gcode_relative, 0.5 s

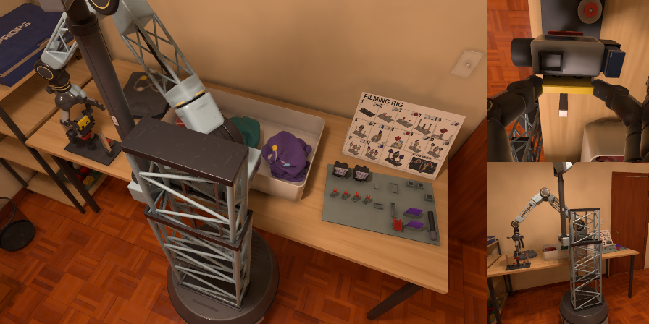R 152 686 211, 1 2 -100, 100 -4 1, 53, tips 0 -40 175, 30 103 173, 0 36 178, -30 99 175. Base. Camera -507 -310 1181, 57 22 -79, 36 -93 0

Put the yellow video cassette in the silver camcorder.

G91 G1 X0.2 Y0.4 Z-2.1 A0.0 B0.0 C0.0 S38.1
M100 (thumb) 0.0 -7.9 2.6
M100 (index) 0.0 -3.5 2.3
M100 (middle) 0.0 11.1 4.5
